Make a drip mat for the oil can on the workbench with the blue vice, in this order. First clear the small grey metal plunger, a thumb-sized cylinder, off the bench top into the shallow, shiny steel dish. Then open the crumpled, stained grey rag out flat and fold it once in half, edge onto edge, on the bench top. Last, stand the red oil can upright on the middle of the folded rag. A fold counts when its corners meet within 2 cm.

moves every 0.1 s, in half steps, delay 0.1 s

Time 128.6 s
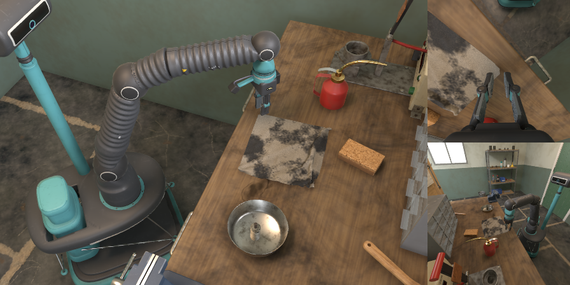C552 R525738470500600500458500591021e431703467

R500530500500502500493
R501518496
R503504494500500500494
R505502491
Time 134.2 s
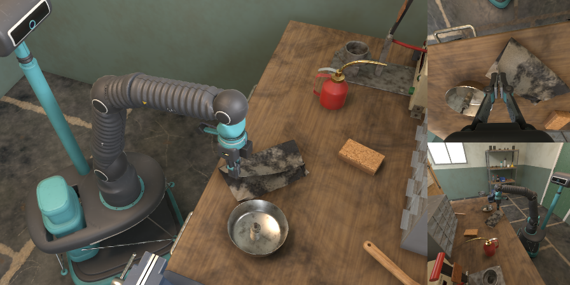C552 R502727406503600493549504587002e419700451

R509530475490514493500
R512554465490514493500
R512550468490510493500
R511542475491506495500
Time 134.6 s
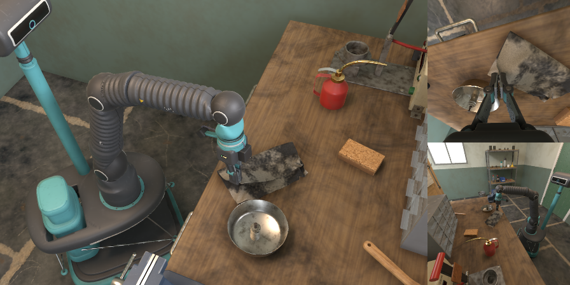C552 R503732401507599485557509582002e417699453

R509534481494502497500
R504518490
R501506496
hold
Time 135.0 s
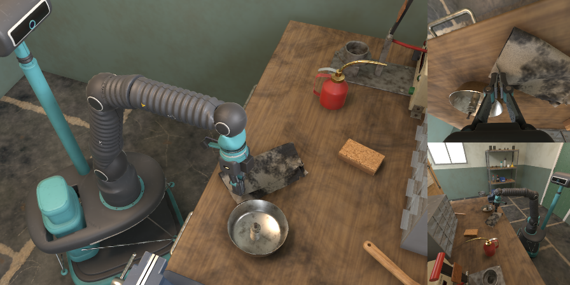C552 R505738398508598481558511581002e416699453

hold
R502504489494500497500
R503510476488500495500
R503516476488500495500
R501516484
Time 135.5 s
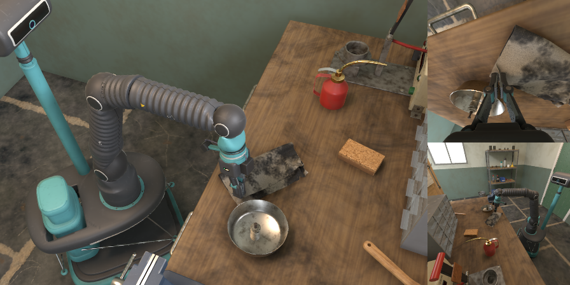C552 R505739395509597478558513580002e416699453

R498512493
hold
R500500500
hold
